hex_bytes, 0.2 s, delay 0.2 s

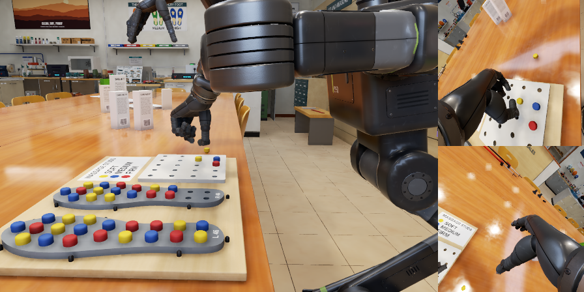R -180 -93 902, 0 100 0, -100 0 6, 96, tips 15 -12 123, 21 106 124, 4 106 125, -13 107 122, -28 104 102. L -57 174 759, 0 100 0, 64 0 -77, 11, tips 17 -28 106, 17 -66 108, 7 -43 74, -10 -40 66, -21 -39 60. Camera 230, 0 22 97, 100 -1 0

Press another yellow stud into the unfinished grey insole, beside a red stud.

7F980480280080080000080080080080080080080080080080080080080080080097868580280080184AE0F800800800800800800800800800800800800800800800
